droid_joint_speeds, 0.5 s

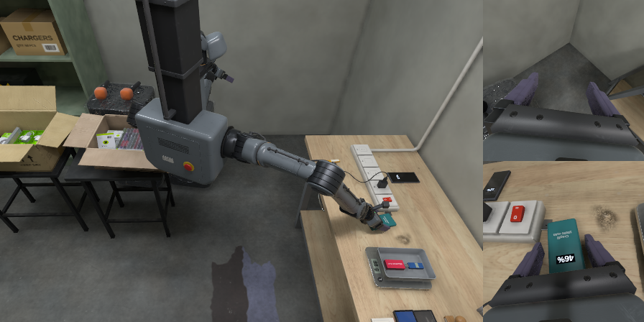R joints 50 118 -109 96 8 -16 -57, 190 -845 905, 46 -62 -64, -80 -60 0, 80. L joints 46 -20 14 89 21 -88 128, 723 164 1099, 69 -32 -64, -42 -91 0, 94. Torso joints 397. Base. Camera -762 -538 2021, 66 26 -71, 39 -92 3

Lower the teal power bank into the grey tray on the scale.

[0.00, -0.02, -0.01, -0.02, 0.01, 0.00, 0.00, 0.42, 0.00, 0.00, 0.00, 0.00, 0.00, 0.00, 0.00, 0.00, 0.000, 0.000, 0.000, 0.000]
